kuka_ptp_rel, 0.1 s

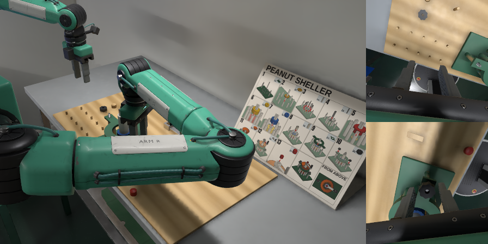R joints 81 39 -80 121 -94 97 -27, 473 -127 128, 0 0 -100, -95 -31 0, 42. L joints 119 46 -114 115 107 -79 63, 515 211 201, 0 0 -100, 0 -100 0, 44. Torso joints 629. Camera -71 -777 723, 63 55 -54, 66 -75 1

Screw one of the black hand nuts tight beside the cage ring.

R: PTP_REL {A1 -0.03, A2 0.09, A3 0.05, A4 0.16, A5 -0.12, A6 -0.15, A7 0.02}
R: GRIP(38.2)
